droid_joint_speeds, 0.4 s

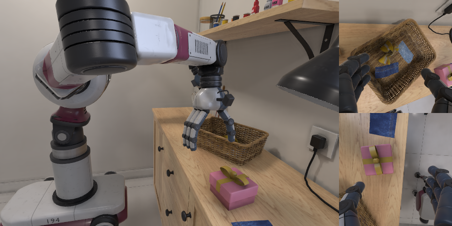R joints 140 65 57 111 96 92 33, 517 -395 173, 2 -17 -98, -99 -14 0, 119, tips 0 -69 145, 23 68 146, 0 67 146, -23 68 147. L joints 143 1 44 84 -52 -30 142, 681 -70 210, 43 -35 -83, -23 -93 27, 98, tips 0 59 145, 23 -57 147, 0 -57 147, -23 -57 147. Torso joints 148. Camera 289 -844 391, 22 93 -28, 98 -22 3

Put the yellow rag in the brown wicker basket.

[-0.01, 0.00, 0.00, 0.00, 0.00, -0.01, 0.00, 0.06, 0.000, 0.000, 0.000, 0.000, 0.000, 0.000, 0.000, 0.000, 0.000, 0.000, 0.000, 0.000, 0.21, 0.18, -0.05, 0.31, 0.02, 0.04, 0.00, 0.22, 0.000, 0.000, 0.000, 0.000, 0.000, 0.000, 0.000, 0.000, 0.000, 0.000, 0.000, 0.000, 0.002]
